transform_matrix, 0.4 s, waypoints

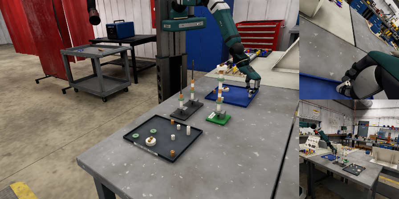R 753 40 45, 0 0 -100, 100 3 0, 7, tips 15 35 124, 21 57 126, 4 56 125. Base. Camera 1459 -785 473, -86 30 -42, 36 93 -8
matrix: -0.032 0.999 0.004 0.753 0.999 0.032 0.003 0.040 0.003 0.004 -1.000 0.045; gripper: 0.007; thumb: 0.015 0.035 0.124; index: 0.021 0.057 0.126; middle: 0.004 0.056 0.125
base: 0.000 0.000 0.000

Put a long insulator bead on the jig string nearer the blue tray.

matrix: -0.031 1.000 0.003 0.753 1.000 0.031 0.001 0.040 0.001 0.003 -1.000 0.097; gripper: 0.000; thumb: 0.015 0.039 0.123; index: 0.021 0.054 0.125; middle: 0.004 0.055 0.125
